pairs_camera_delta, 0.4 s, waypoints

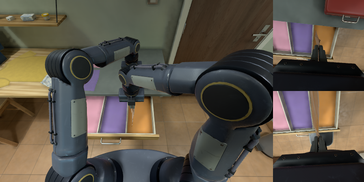R -22 77 608, 0 61 79, 100 0 0, 2. L -26 -74 727, 0 62 79, 100 -1 0, 3. Base. Head 0 52. Camera 1536, 0 -61 -79

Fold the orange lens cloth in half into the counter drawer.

R: position x=-5 y=+14 z=+17 rotation rx=+0.0 ry=+0.1 rz=+0.0 grip=-2 | L: position x=-3 y=+13 z=+18 rotation rx=+0.0 ry=+0.0 rz=+0.0 grip=-3 | base forward=+0 left=+0 turn_left=+0.0 | head pan=-0.1 tilt=+0.0
